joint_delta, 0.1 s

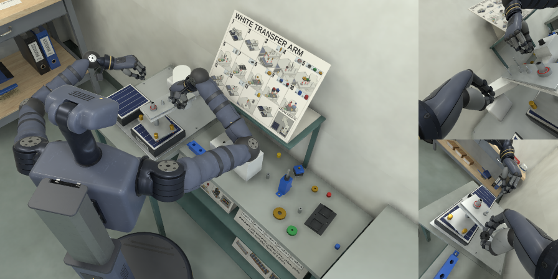R joints 66 42 -51 103 83 -79 -9, 533 -122 979, -1 0 -100, 47 88 0, 18, tips 15 29 124, 24 62 126, 6 61 125, -10 43 56, -22 42 51. L joints 67 37 -59 77 114 -49 -50, 652 83 987, 20 -48 -86, -32 80 -51, 0, tips 15 -41 124, 23 -50 125, 7 -50 125, -10 -41 61, -22 -40 55. Torso joints 638. Base. Camera -496 -497 2101, 61 15 -78, 22 -98 -2

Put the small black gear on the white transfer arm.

R545415480417475490503485t501517495i498491497m499492497r500499501l500500500 L500500500500501500499500t500496499i499502499m500502499r500500501l500500500 B500500500
